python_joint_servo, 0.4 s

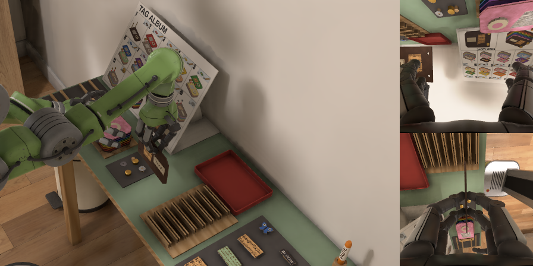R joints -11 -7 78 35 126 142 -46, 502 -111 193, -9 0 -100, -100 -2 9, 0, tips 19 -7 146, 18 6 146, -18 6 146, -18 -7 146. L joints -34 -32 9 117 -30 -44 -33, 463 60 160, 91 -13 -41, 14 99 0, 126, tips 19 89 137, 18 -89 137, -18 -89 137, -18 89 137. Torso joints 788. Base. Camera -12 -1001 1239, 43 58 -70, 84 -53 8
right.servo_j([-0.192, -0.130, 1.354, 0.610, 2.191, 2.484, -0.798])
right.gripper.move(0.000)
right.move_thumb(0.019, -0.007, 0.146)
right.move_index(0.018, 0.006, 0.146)
right.move_middle(-0.018, 0.006, 0.146)
right.move_ring(-0.018, -0.007, 0.146)
left.servo_j([-0.595, -0.551, 0.152, 2.040, -0.519, -0.765, -0.575])
left.gripper.move(0.126)
left.move_thumb(0.019, 0.089, 0.137)
left.move_index(0.018, -0.089, 0.137)
left.move_middle(-0.018, -0.089, 0.137)
left.move_ring(-0.018, 0.089, 0.137)
torso.move(0.788)
base.move(0.000, 0.000, 0.000)

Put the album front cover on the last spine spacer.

right.servo_j([-0.299, 0.358, 0.980, 0.340, 2.225, 2.596, -0.633])
right.move_thumb(0.019, 0.006, 0.139)
right.move_index(0.018, -0.013, 0.136)
right.move_middle(-0.018, -0.014, 0.136)
right.move_ring(-0.018, 0.011, 0.136)
left.servo_j([-0.601, -0.554, 0.151, 2.042, -0.526, -0.766, -0.565])
left.move_index(0.018, -0.088, 0.136)
